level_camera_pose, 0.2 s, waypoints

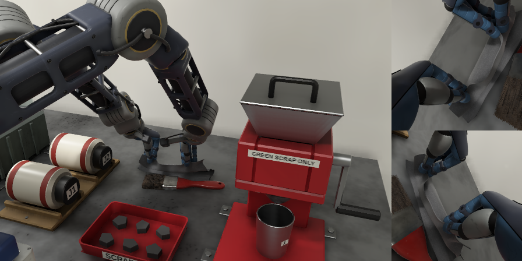R -20 526 857, 1 100 4, -21 -4 98, 0, tips 14 33 105, 20 41 105, 3 39 106, -10 38 102. L -124 541 894, 0 100 -1, -54 -1 -84, 0, tips 13 -34 106, 17 -45 106, 3 -43 107, -10 -38 102. Camera 580, 0 45 89, 100 -1 0
R495631464501600504479496598000t500500500i500500500m500500500r500500500 L469635474500600499446499416000t500500500i500500500m500500500r500500500

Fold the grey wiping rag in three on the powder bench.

R495630466t500518493i497492497m501494497 L469633475500600499446499416000t502479492i499514495m501508496r500499500
